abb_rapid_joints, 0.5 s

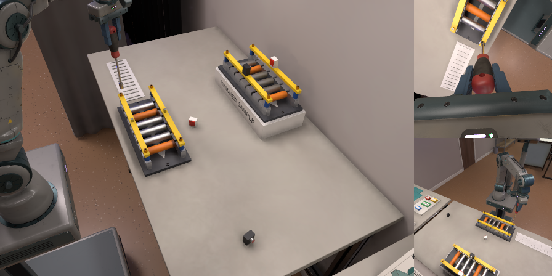R joints -8 16 36 83 -7 86 102, 435 287 312, -5 1 -100, -84 -53 4, 31. Torso joints 478. Base. Camera 313 -698 843, 29 63 -72, 91 -41 1
MoveAbsJ [-8.4,16.4,36.2,82.7,-7.0,85.8,102.1], vmax, fine, tool0;
g_MoveTo 31.5;
Set_torso [478.0];
Set_base [0.0,0.0,0.0];

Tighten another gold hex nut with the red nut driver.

MoveAbsJ [-3.3,21.9,47.9,78.6,-18.9,91.7,42.0], vmax, fine, tool0;
g_MoveTo 21.8;
